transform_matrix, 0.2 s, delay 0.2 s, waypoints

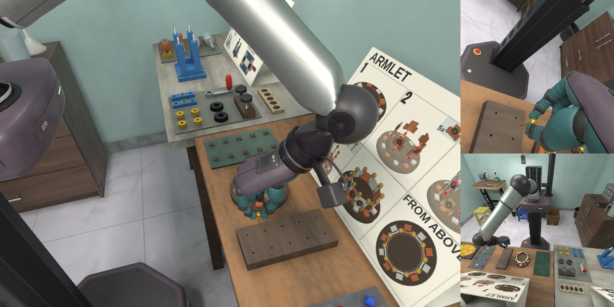R 463 -153 92, 3 10 -99, -95 31 0, 0, tips 15 37 124, 17 57 125, 7 44 65, -10 40 58, -21 40 53. Base. Camera 357 -486 525, 15 75 -64, 97 -24 -7
matrix: -0.305 -0.952 0.031 0.463 -0.947 0.306 0.097 -0.153 -0.102 0.001 -0.995 0.092; gripper: 0.000; thumb: 0.015 0.037 0.124; index: 0.017 0.057 0.125; middle: 0.007 0.044 0.065; ring: -0.010 0.040 0.058; little: -0.021 0.040 0.053
base: 0.000 0.000 0.000

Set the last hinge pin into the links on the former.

matrix: -0.304 -0.952 0.028 0.536 -0.946 0.305 0.108 -0.047 -0.111 0.007 -0.994 0.097; thumb: 0.017 0.051 0.120; index: 0.019 0.043 0.120; middle: 0.007 0.045 0.063; ring: -0.010 0.041 0.057; little: -0.021 0.041 0.051
